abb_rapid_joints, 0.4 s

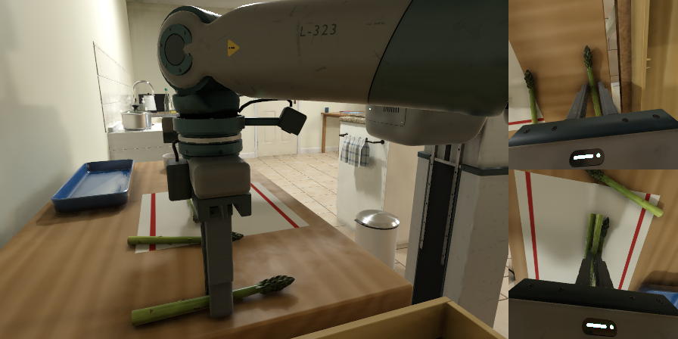R joints 85 -1 -87 79 -96 92 -21, 591 133 30, 1 0 -100, 98 19 1, 10. L joints 71 66 -71 106 83 -93 49, 552 438 14, 0 0 -100, -19 98 0, 26. Torso joints 680. Base. Camera 539 742 235, -10 -96 -24, -99 11 -2
T_ROB_R: MoveAbsJ [85.1,-1.5,-86.8,79.0,-95.9,92.0,-21.0], vmax, fine, tool0;
T_ROB_R: g_MoveTo 10.2;
T_ROB_L: MoveAbsJ [70.7,66.3,-70.8,106.1,82.8,-93.3,49.2], vmax, fine, tool0;
T_ROB_L: g_MoveTo 25.8;
Set_torso [679.5];
Set_base [0.0,0.0,0.0];

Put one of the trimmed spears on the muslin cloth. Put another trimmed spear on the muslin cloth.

T_ROB_R: MoveAbsJ [85.1,-1.5,-86.8,79.1,-95.9,92.1,-20.9], vmax, fine, tool0;
T_ROB_R: g_MoveTo 25.2;
T_ROB_L: MoveAbsJ [70.8,66.1,-70.8,106.0,82.8,-93.7,49.3], vmax, fine, tool0;
T_ROB_L: g_MoveTo 21.9;
